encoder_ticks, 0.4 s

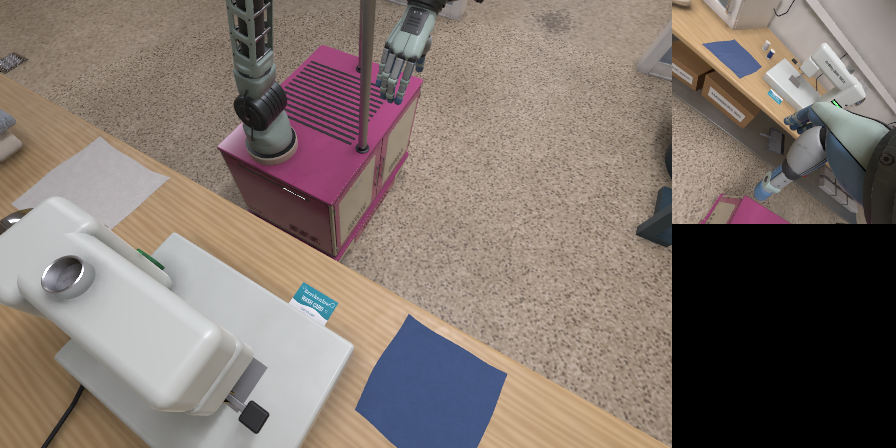R joints -93 6 -2 82 -37 93 90, 350 444 252, 0 0 -100, 100 0 0, 81, tips 13 -10 103, 18 89 104, 3 90 105, -11 90 102, -24 88 86. Camera 871 626 667, -41 -29 -87, -53 85 -3
986,2115,2030,2975,1628,3107,3070,81,13,-10,103,18,89,104,3,90,105,-11,90,102,-24,88,86

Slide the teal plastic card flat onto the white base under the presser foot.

986,2116,2030,2974,1629,3108,3069,56,34,12,103,18,75,107,3,70,105,-11,71,105,-26,73,92
